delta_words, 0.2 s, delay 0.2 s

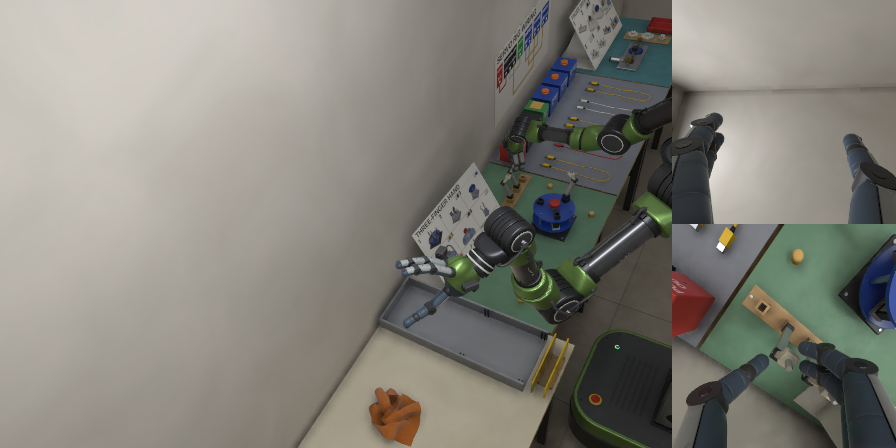R 395 1640 1730, 3 100 -3, 19 -3 -98, 32, tips 0 -25 145, 12 24 147, -12 24 146. L -45 926 654, -92 -12 -37, -7 98 -17, 126, tips 0 75 145, 12 -74 147, -12 -74 146. Base. Camera 2592, -15 72 68, 98 20 0

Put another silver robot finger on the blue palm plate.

R down 1 close 12t500507500i500493500m500493500 L right 0i500500500m500499500 B500500500
